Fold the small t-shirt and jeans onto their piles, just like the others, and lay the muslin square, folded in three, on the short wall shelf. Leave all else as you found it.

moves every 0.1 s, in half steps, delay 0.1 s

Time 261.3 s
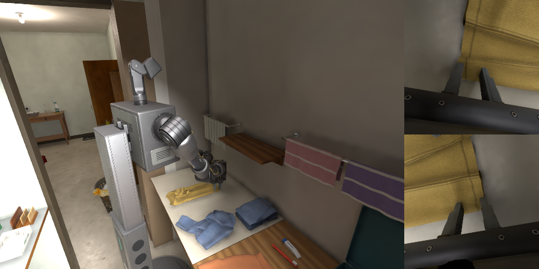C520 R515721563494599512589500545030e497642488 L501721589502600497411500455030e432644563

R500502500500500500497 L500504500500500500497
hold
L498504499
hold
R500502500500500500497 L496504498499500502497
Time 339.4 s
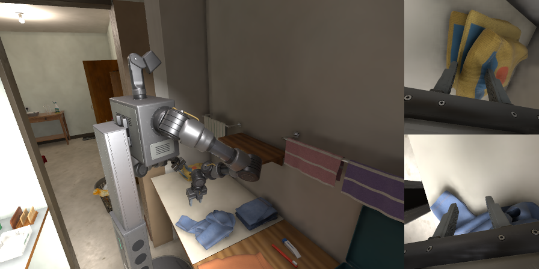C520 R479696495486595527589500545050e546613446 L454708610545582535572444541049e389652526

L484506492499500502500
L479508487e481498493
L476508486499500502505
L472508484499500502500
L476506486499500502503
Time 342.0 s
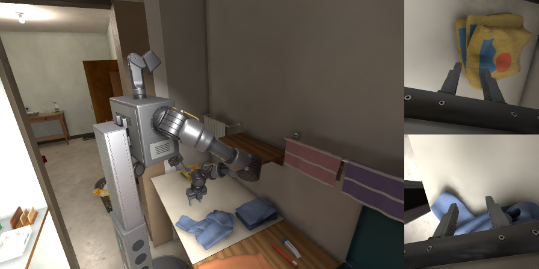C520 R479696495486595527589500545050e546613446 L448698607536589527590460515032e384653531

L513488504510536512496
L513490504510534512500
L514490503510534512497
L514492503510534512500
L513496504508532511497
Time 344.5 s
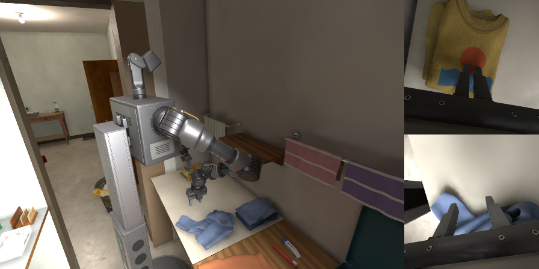C520 R479696495486595527589500545050e546613446 L466700614531594515549497413009e392649564

L503532504
L503532504
L502526501
L500520500500500500504
L500512500
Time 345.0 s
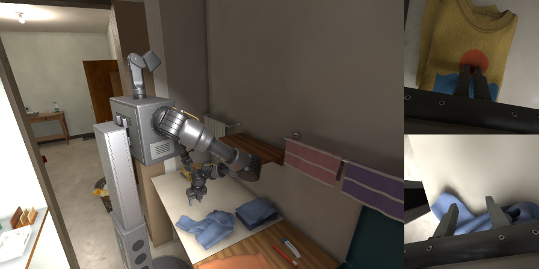C520 R479696495486595527589500545050e546613446 L467707615531594515549497413009e388649567

L500508500500500500516
L500504500
L499504502500500500518
L498504504
L498506504499500502522
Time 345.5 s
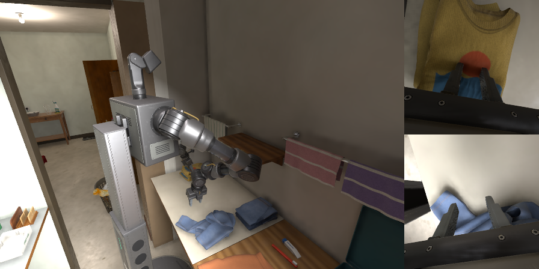C520 R479696495486595527589500545050e546613446 L467708615531594515549498413042e388648568

L497504505
L499504506500500500523
L498504508
L497504505500500500518
L497502505
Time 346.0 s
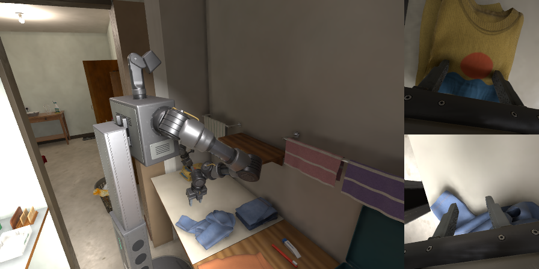C520 R479696495486595527589500545050e546613446 L466709616531594515549498413085e388648569

L497502505500500500508
L497502505
L497502505
hold
hold
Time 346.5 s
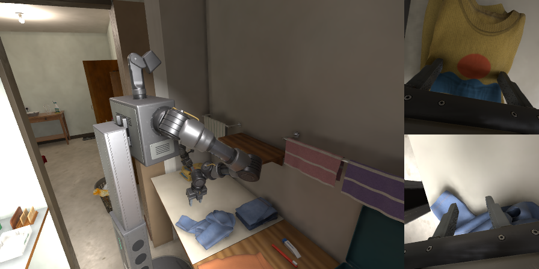C520 R479696495486595527589500545050e546613446 L466709617531594515549498413099e388648569

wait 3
L499504502
L500506500
L500510500
L500512500
L497512501
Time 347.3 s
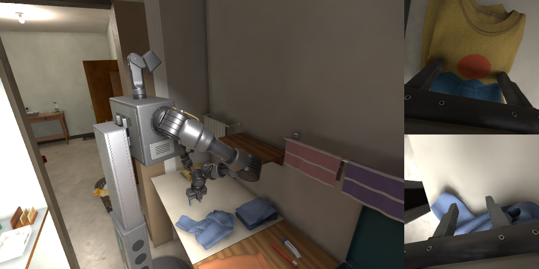C520 R479696494486595528589500546050e546613446 L466709617531594515549498413099e388648569

L497512501
L500512504
L504512506
L510512512
L515512519498502499500
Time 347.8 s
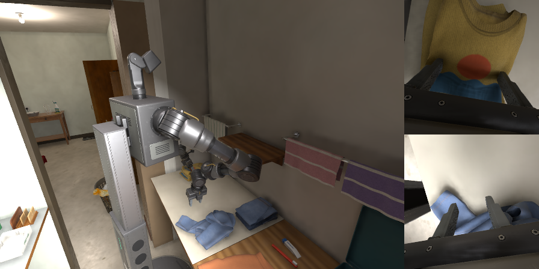C520 R479696494486595528589500545050e546613446 L466709617531594516549499413099e388648570

L521512524
R503500504 L523512525501504498500
L524512523
L521512521501504498500
L520512519
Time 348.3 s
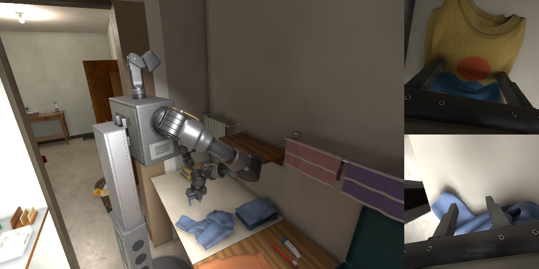C520 R479696494486595528589500546050e546613446 L470710622531594516547500412099e392646574

L515510514499502497500
L513510511
hold
hold
hold
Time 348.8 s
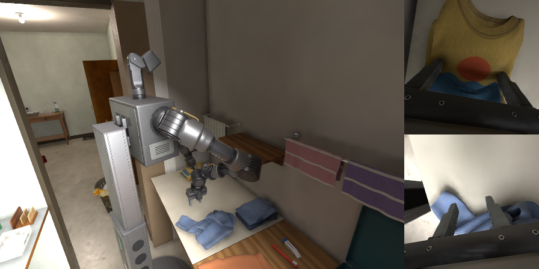C520 R479696494486595528589500545050e546613446 L472709624532594516547499412099e394645576

hold
L500510500
L495510497498498499500
L489510495
L485508490496496500500
L479508487496494500500
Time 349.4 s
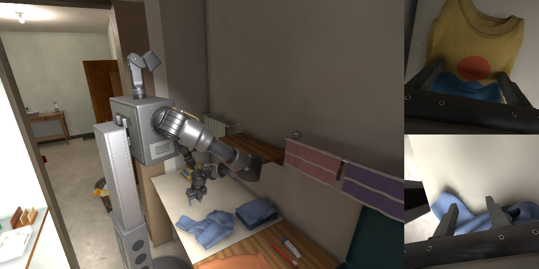C520 R479696494486595527589500545050e546613446 L471709623532593516548499412099e392646574

L476508486495492502500
L476506486495492502500
L478506487495494502500
L481506488496494500500
L485508490
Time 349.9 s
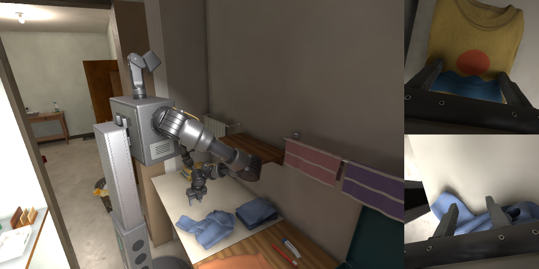C520 R479696494486595527589500545050e546613446 L467709621531594516552497415099e389647571

L488506492
hold
hold
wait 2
L497494496497498501500
L496480496497498501497
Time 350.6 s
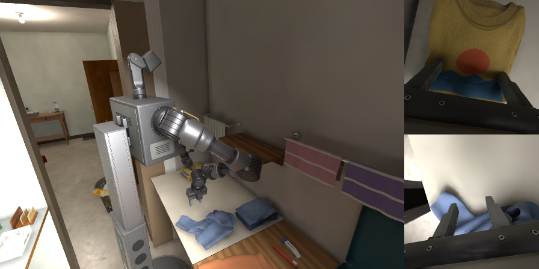C520 R479696494486595527589500545050e546613446 L466709620531594516552497415099e388648570

L493466496496496498500
L493456496499498497493
L491460496500498496500
L490470493
L483484489499498497500
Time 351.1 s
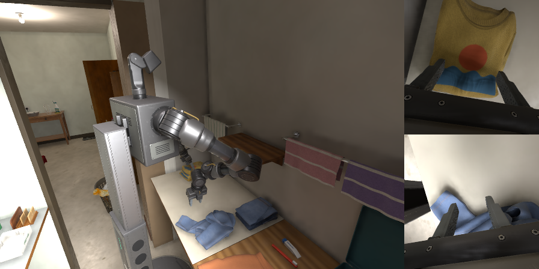C520 R479696495486595527589500546050e546613446 L464701619533593516554495416092e390649565

L477494484502498496492
L468500475503498495500
L460502469503500495495
L458502463503500495500
L458504463504498493495
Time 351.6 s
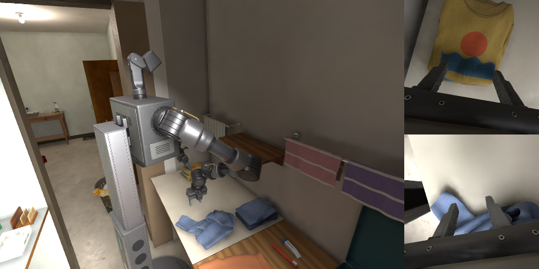C520 R479696495486595527589500546050e546613446 L457699614536592517555494416079e382651557

L462504465504498493500
L462508468501498494500
L468516471501498494500
L473528473501498494496
L476542477503498495500
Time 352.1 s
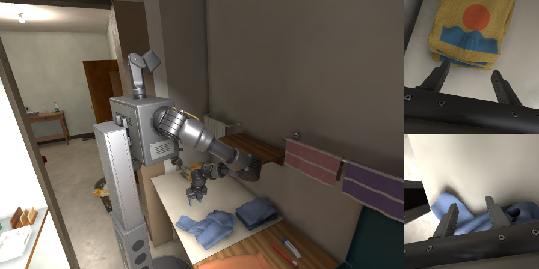C520 R479696495486595527589500545050e546613446 L448702606540589520556493417070e369651547

L477550479503500495500
L479548483503500495500
L483538489503498495500
L492522494
hold
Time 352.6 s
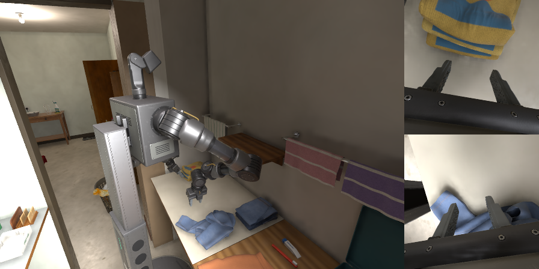C520 R479696495486595527589500545050e546613446 L443712601544587522556492418070e362650542

hold
hold
L500508500498500504500
L502514501497500505500
L505522503496500507500
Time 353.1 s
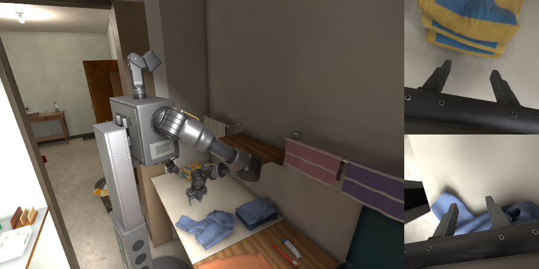C520 R479696495486595527589500545050e546613446 L443714601543588521557492418070e363650543

L505524503496500509500
L505526503495500511500
L505524503495502511500
L507520504496502509500
L507516504496500507500
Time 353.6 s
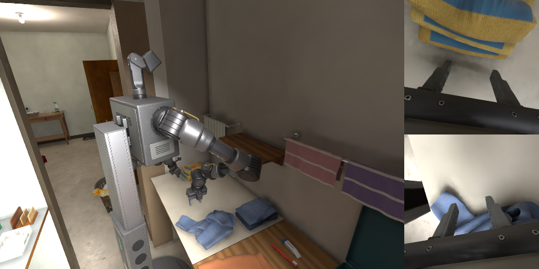C520 R479696495486595527589500545050e546613446 L445720602536592517556493418070e368651547

L510510507
L512504508498500504500
L516504513
L520504514
L519502516
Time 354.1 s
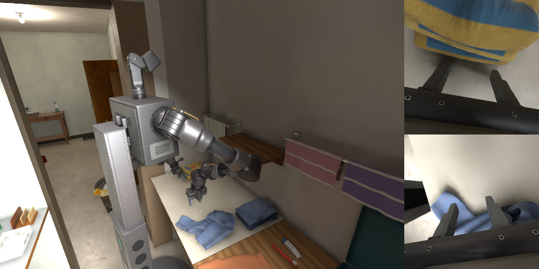C520 R479696494486595527589500546050e546613446 L448721604533593516557494418070e372651550

L519502516498500499500
L521502517
L521502517
L521504520500502500500
L522506522500504500500
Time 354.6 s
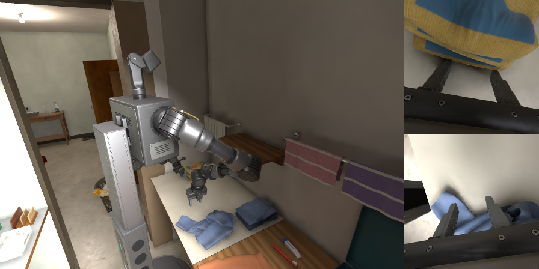C520 R479696494486595528589500546050e546613446 L452720608533593516557494418070e376651553

L524506523
L527508527502502501500
L527510527502502501500
L527510527
L501502503500500500500
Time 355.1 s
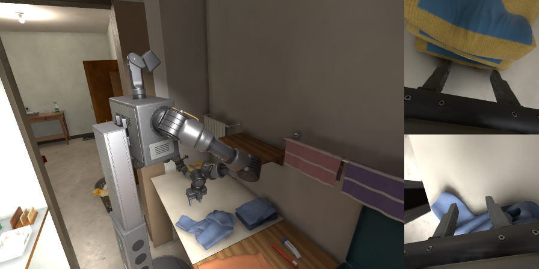C520 R479696494486595528589500545050e546613446 L456720612533593516556494417070e380651558

hold
hold
hold
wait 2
L496498498497500505500
L496498496495502511500
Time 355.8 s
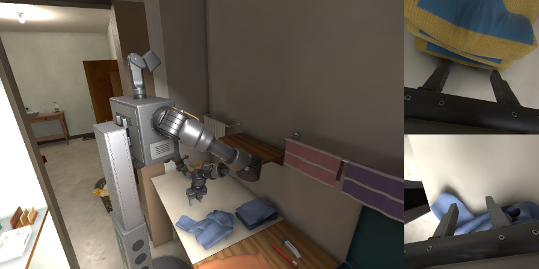C520 R479696495486595527589500545050e546613446 L456720612533593516556495417070e381651558

L492496494494504517500
L490498493493504519500
L489498495492502521500
L491500496489502521500
L495500497489502521500
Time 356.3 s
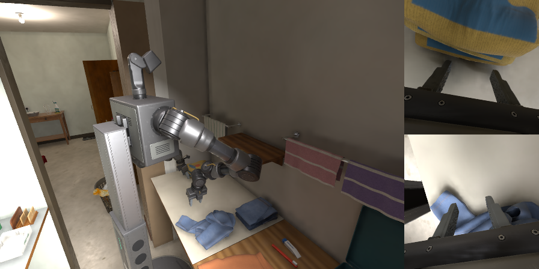C520 R479696495486595527589500545050e546613446 L454720611520598510554498416070e387650560

L497504496489500521500
L498506499489500521500
L502508501490500520500
L504506502492500516500
L505504503494500513500
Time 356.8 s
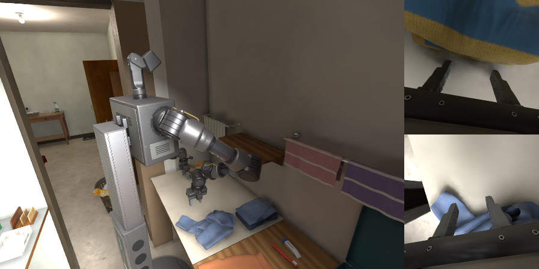C520 R479696495486595527589500545050e546613446 L454721611503600501554500416070e396649565

L508502506
L511502510
L513500513500502500500
L517500515
L520498519500502500500
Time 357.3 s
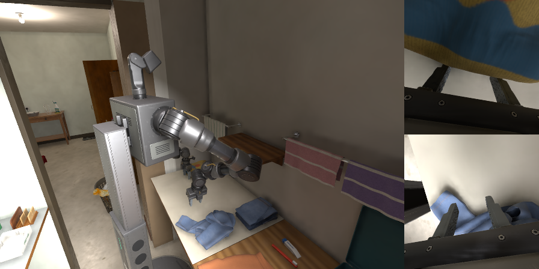C520 R479696495486595527589500545050e546613446 L456721613498600499553500415070e401646569

L520500519500502500500
L520500519500504500500
L518502518
L516500517
L510500512
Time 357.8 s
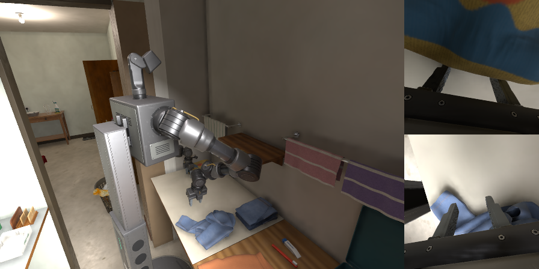C520 R479696495486595527589500545050e546613446 L461721617498600499551500414070e405644574

L505500507
hold
hold
hold
L504500504
L509500509
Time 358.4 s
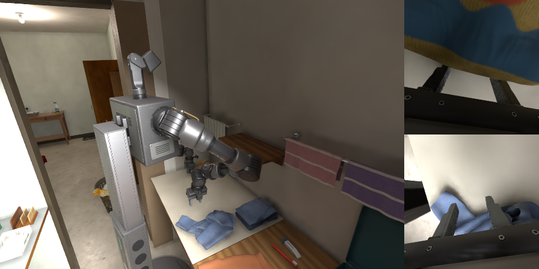C520 R479696495486595527589500545050e546613446 L462721618498600499551500414070e406643575

L515500514
L519498516502498501500
L521500520502496501500
L523498521
L521498520
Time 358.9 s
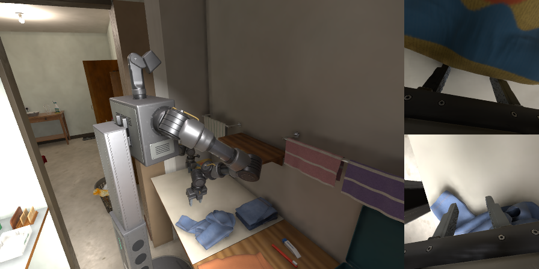C520 R479696495486595527589500545050e546613446 L466721622498600499553501415071e411639580

L521496517501498498500
L516500513
L512500508500496500500
L506500505500498500500
L504500502
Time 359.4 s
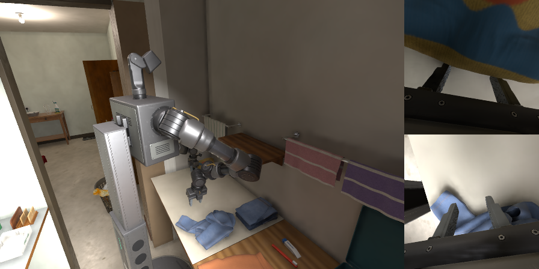C520 R479696495486595527589500545050e546613446 L469721625498600499555501416070e415636583

hold
hold
L496496496501500498500
L490492488
L484488483502500496500
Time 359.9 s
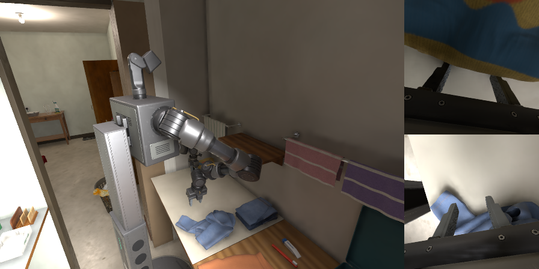C520 R479696495486595527589500545050e546613446 L469720625499600500554500416070e414638581

L480484481503500495500
L479480480504500493500
L479476480504500491500
L482468482504502491500
L484462483504502491500
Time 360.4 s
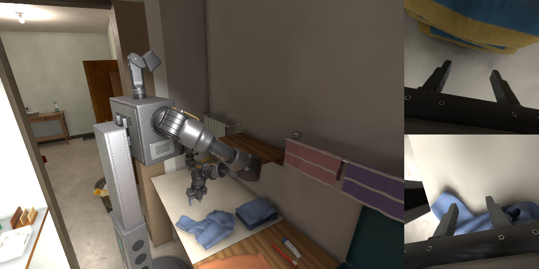C520 R479696495486595527589500546050e546613446 L464715620505600503554500416070e404645572

L486452484504502488500
L484446483504502487500
L485440486507502486500
L487440487509502487500
L491442487509502487500
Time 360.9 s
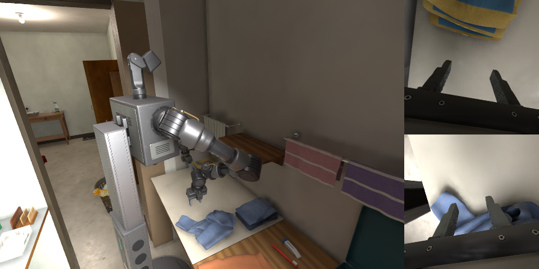C520 R479696495486595527589500545050e546613446 L460701616517598508553498415070e403649558

L499446488507504486500
L507450495510506485500
L514454498513510484500
L515460501512510486500
L513468502509510487500
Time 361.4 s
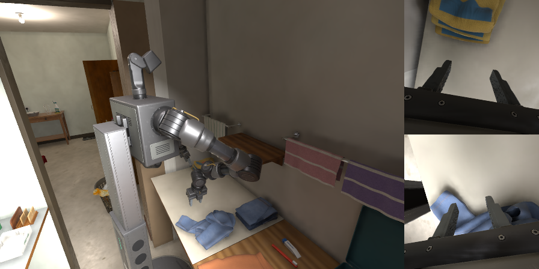C520 R479696495486595527589500546050e546613446 L462689615530594516547500412070e409649547

L508482502
L504494500
hold
hold
hold
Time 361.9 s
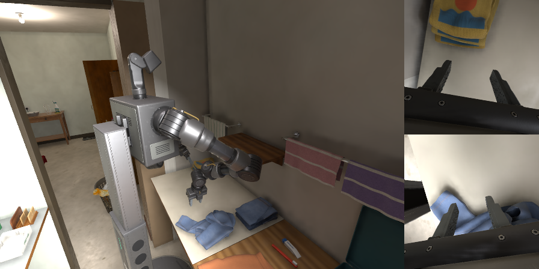C520 R479696495486595527589500546050e546613446 L463687615533593517545500411070e411649545

Le498500508
hold
Le501498521
Le504498524
hold
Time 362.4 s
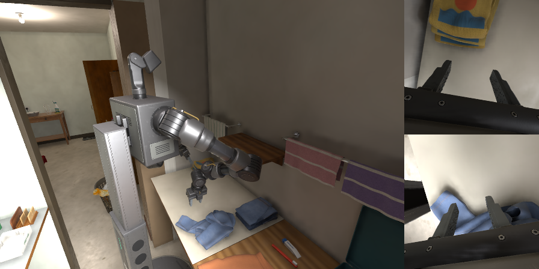C520 R479696495486595527589500545050e546613446 L463687615533593517545500411070e411649548

hold
hold
hold
B493500492
B480500476
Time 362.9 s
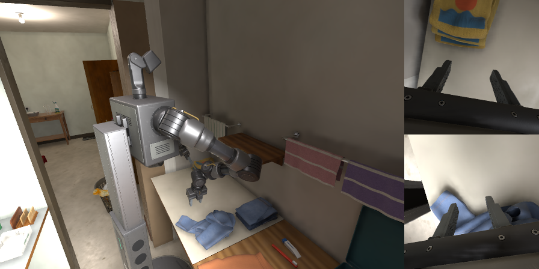C520 R479696494486595527589500545050e546613445 L463687615533593517545500410070e411648549

L499498497 B464501457
L496492491 B453502442
L495490488 B448503436
R496498494 B450503440
B460502453
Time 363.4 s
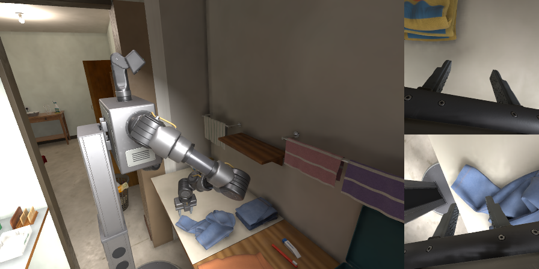C520 R460696465492595530597500526050e519613408 L470686586536593510525500403070e406648535

B474501470
hold
R507502508 L504506509
hold
hold
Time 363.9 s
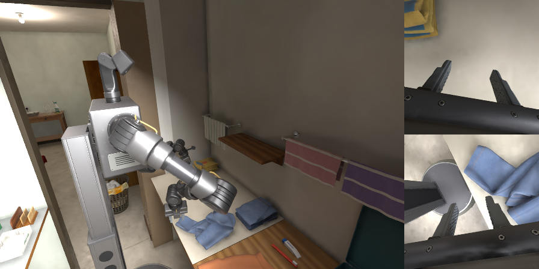C520 R457696462493595530597500522050e510613398 L471687583536593508522500402070e404648531

hold
hold
R498500499
L502502501
hold
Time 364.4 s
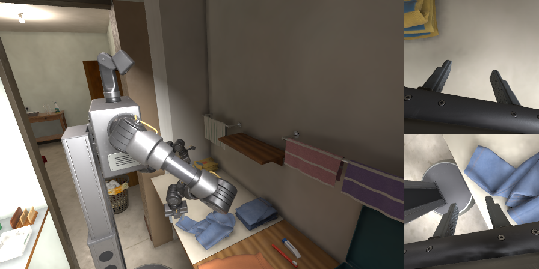C520 R457696462493595530597500522050e510613398 L471687583536593508522500402070e404648531

hold
hold
R519496494
R541494489502500501503
R564490483504500502500
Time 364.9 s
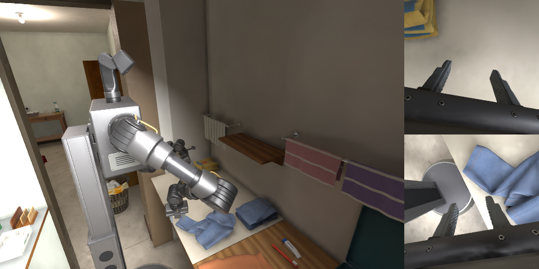C520 R460695461493595530597500522050e511611395 L471687583536593508522500402070e404648531

R574488477505500503496
R587484474506498501500
R597484472506498501491
R606486470506498501500e510438440
R612486469505500503500
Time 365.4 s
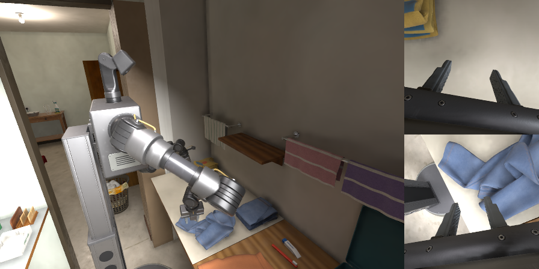C520 R481692455491593535597500523044e514598380 L471687583536593508522500402070e404648531

R614488472506500501500
R612488478506500501496
R603492482506500501500
R596494487506500501500
R588500495508500502500
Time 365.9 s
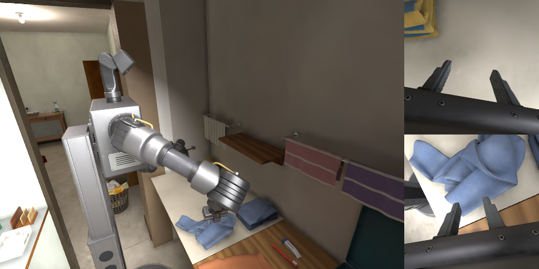C520 R508690449490591539597500524040e514589372 L471687583536593508522500402070e404648531

R588504499508500502497
R589508502508502502500e511496519
R593512506511502501500e513500527
R594516509511502501500
R595518512511502501496
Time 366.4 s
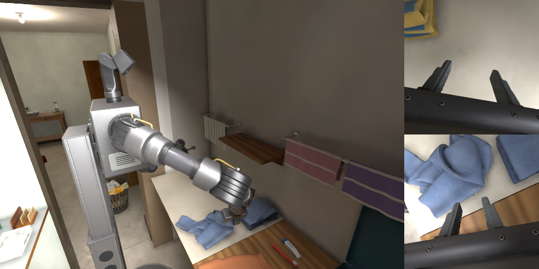C520 R530692450489588547597500523037e517588376 L471687583536593508522500402070e405648531

R589516513511502501500
R587516514512504499500
R581516513512504499500
R579518512511504501500
R570518512509502500500
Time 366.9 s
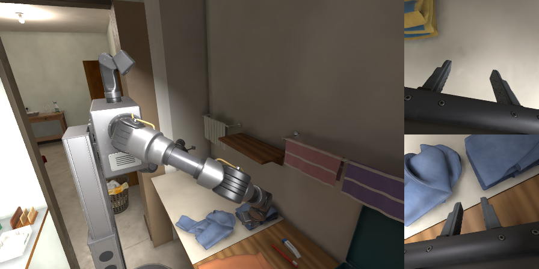C520 R551696453489583555598499521033e518595389 L471687583536593508522500402070e405648531

R564518510507502499497
R552514508507502499500
R538510505
R521506504
hold
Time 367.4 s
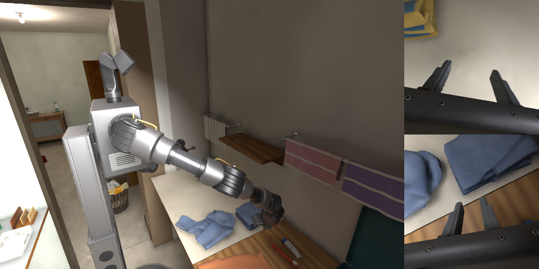C520 R562699455489580559598499520030e518601403 L471687583536593508522500402070e405648531

hold
hold
hold
hold
R485498499498498499500
R467496499495498497500
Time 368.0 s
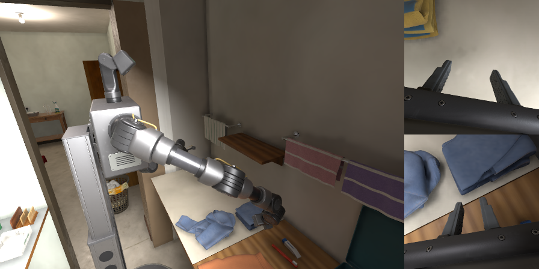C520 R562699455489580559598498520030e518601402 L471687583536593508522500402070e405648531

R446492500489496495500
R433486500487494494500
R422482499486490493500e504460442
R418484499485490495503e502460452
R415486500483490494500
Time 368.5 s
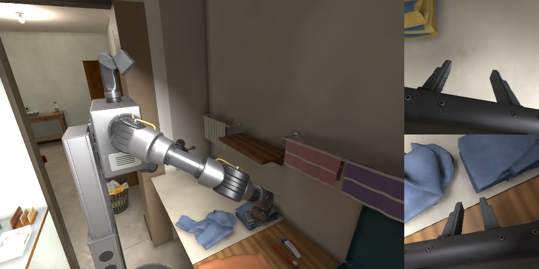C520 R548697455491586551597495525030e519592388 L471687583536593508522500402070e404648531

R411488500483490494500
R411490500483490494500
R412492501483490494495
R418494504483490494500
R424496505483492494500
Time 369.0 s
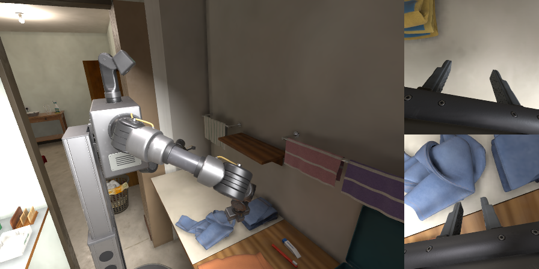C520 R526694455493593537594494533030e519589384 L471687583536593508522500402070e405648531

R428500505485492495500e507498521
R432504506485492495500
R432508506485492495500
R432514506484492496500
R435518505484492496500
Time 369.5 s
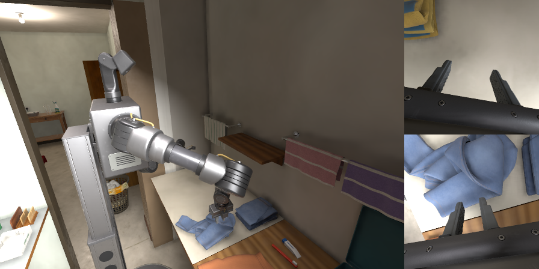C520 R509695456496597524591494540028e520591391 L471687583536593508522500402070e404648531

R436520508484492496500
R437522509484492496500
R438524512484492496500
R441526511484494496500
R445526511486494497500
